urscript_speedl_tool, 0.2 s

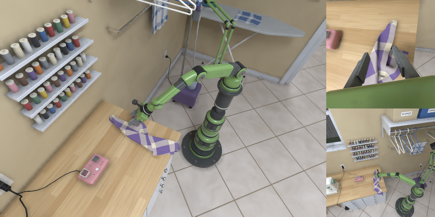R -136 1002 698, -67 74 3, 5 0 100, 60. Camera 1866, 5 78 62, 100 -6 0

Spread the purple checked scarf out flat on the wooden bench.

speedl(in_tool([-0.018, 0.042, 0.023, -0.07, -0.15, 0.08]), a=5)
rq_move(195)
